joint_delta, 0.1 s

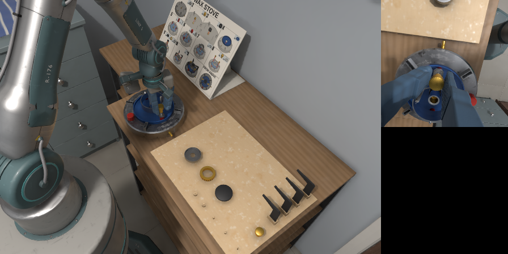R joints -16 34 122 0 24 -56, 465 126 113, 0 0 -100, -95 31 0, 24. Torso joints 247. Camera 70 -460 893, 43 45 -78, 72 -69 -1

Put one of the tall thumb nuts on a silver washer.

R501505498510501489495
